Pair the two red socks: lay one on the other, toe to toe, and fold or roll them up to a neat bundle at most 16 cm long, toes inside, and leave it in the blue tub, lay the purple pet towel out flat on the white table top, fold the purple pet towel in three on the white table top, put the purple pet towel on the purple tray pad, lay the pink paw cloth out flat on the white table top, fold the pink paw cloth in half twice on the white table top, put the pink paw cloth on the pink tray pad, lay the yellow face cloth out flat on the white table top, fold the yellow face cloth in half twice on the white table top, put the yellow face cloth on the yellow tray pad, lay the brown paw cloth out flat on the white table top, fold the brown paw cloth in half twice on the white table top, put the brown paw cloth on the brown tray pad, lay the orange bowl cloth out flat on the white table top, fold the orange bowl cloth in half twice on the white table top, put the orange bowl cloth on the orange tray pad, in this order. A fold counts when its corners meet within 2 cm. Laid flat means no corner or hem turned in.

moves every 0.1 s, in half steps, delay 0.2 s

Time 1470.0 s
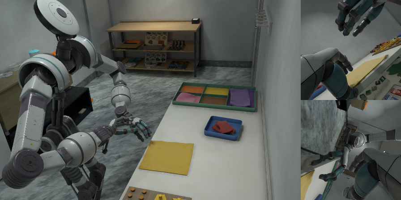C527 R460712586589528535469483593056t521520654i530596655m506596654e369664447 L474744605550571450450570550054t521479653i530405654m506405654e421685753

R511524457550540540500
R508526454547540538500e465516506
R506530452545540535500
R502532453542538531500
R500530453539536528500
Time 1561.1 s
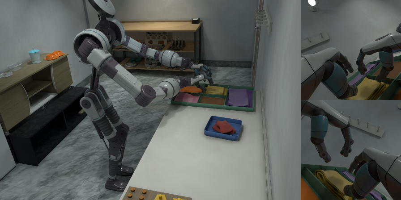C527 R601737764570571510570430510044t522526654i530590654m506590654e477700662 L601726785550571450451571551043t521474653i530411655m506411655e465684878

R502516500
R500514500
R500512498t499500500
R500510498
hold
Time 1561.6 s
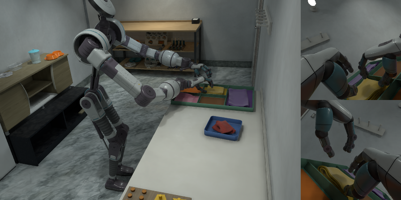C527 R601741764570571510570430510043t522527653i530589654m506590654e477701664 L601726785550571450451571551043t521474653i530411655m506411655e465684878

R500504500
Rt499498500
hold
Rt499497500
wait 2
R502496500t499496500
R502490500
R500482500t499496500
R498476500e507490491
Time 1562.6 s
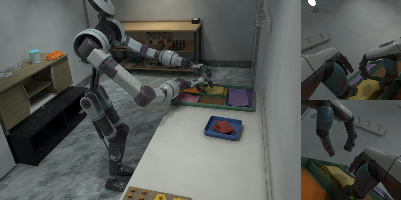C527 R601741764570571510570430510043t521527653i530590654m506590654e477701664 L601726785550571450451571551043t521474653i530411655m506411655e465684878

R492466499
R486458498t500501500
R478454500e502490477
R474458500t501502500
R478470500
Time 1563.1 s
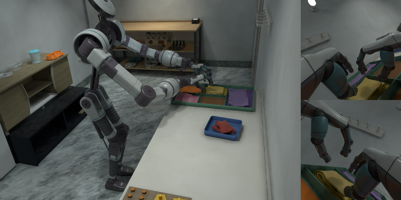C527 R599733764570571510570430510045t521524653i530589654m506590654e477699659 L601726785550571449451571551043t521474653i530411655m506411655e465684878

R482482501
hold
R498498498
hold
R500500500
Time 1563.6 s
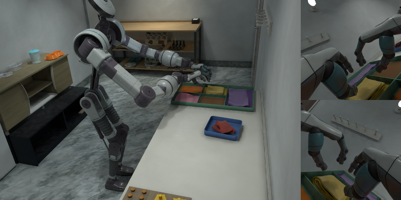C527 R594727763570571510570430510044t522526653i530590654m506590654e477698657 L601726785550571449451571551043t521474653i530411655m506411655e465684878

R498498500 L498498500
R487488494 L490488502
R475476486e495492472 L481476505t501499500i500501500m500501500
R459462474 L467460508
R448452466 L457452507
R440454457e479490437 L449454509498500502500t500499500
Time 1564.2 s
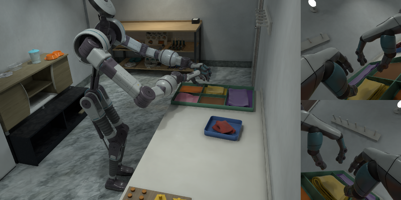C527 R591723761570571510570430510044t522526653i530590654m506590654e475697651 L599722786550571450451571551042t521473653i530411655m506411655e463680882

R437454452501502504500i500501500m500501500 L445456509494498503500t500499500i500501500m500501500
R438460446500504510500 L442462506489494506500t500496500i500502500
R437464442498506514500e479480439 L439466500484490511500t500499500i500501500m500502500
R437466438497508517500 L436470495480488514500t500498500i500501500
R436468434497508517500t500499500e477472439 L431474489478486514500i500501500
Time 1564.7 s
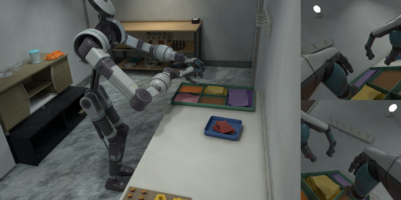C527 R575712749567574509573433509045t522526653i530590654m506591655e469694634 L584711788549570448447572545038t522471653i530413654m506412655e452673892

R437472429497508519500 L430478483480486512500
R439472427497508519500e473470438 L430478479480488512500i500501500m500501500
R442478423499508518500 L434484479480488512500
R450478419499508518500i499501500e469468436 L437486478480486512500i500501500m500501500
R456484418497510519500 L443490477480486512500
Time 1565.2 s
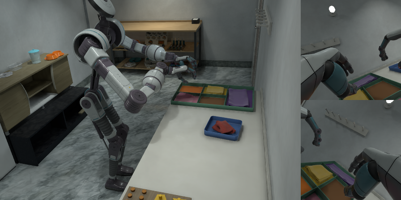C527 R557705731555583504583444505045t521525653i530590654m506591655e461687618 L566704784548565441434571525036t522470653i530414654m506414655e435677895

R461486415497512519500e468464445 L450490478480488512500t500499500i500501500m500501500e452532490
R467488414499512518500 L456492481482488511500t500497500i500501500
R471486412501514518500e465462447 L459490483482488511500t500493498i500503499m500502499
R471492410501516518500 L461496482484488511500t500499500i500501500m500501500
R472490409501518518500e461462452 L462494482484490511500t500496499i500503499m500502499
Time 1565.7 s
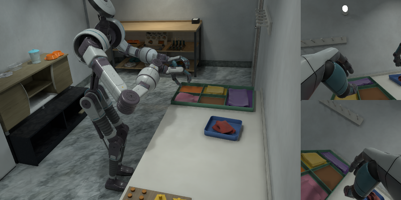C527 R546701709542591499591458497046t521525653i529591654m506591655e452679603 L553700778548559436425566504033t522468653i530415654m506415655e422686892

R475492413501516518500 L468496481484490511500t499502501i500499501m500500501
R480492418501514516500 L473498482485490509500t500499500i500500501m500501500
R485500434500510512500 L479502485489492506500t500496499i500502500m500502500
R491498449499508508500e480476475 L486500490491494506500t500502500i500501500m500501500
R495500472 Lm500499500
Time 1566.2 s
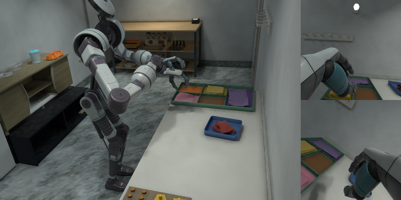C527 R539699686528596496595472484046t521525653i529591654m506591655e441670591 L544699773550554432420558488029t522466653i530416655m506417654e413694886

R501500492498502502500 Li500498500
Li500499500m500499500
L500500500
hold
hold
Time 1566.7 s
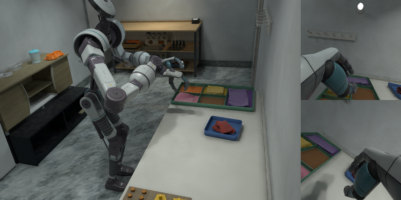C527 R538699681525597495595474482046t521525653i529591654m506591655e440668590 L543699773550553431419556484031t521468653i530417654m506416654e412696885

L500500498
hold
hold
hold
hold
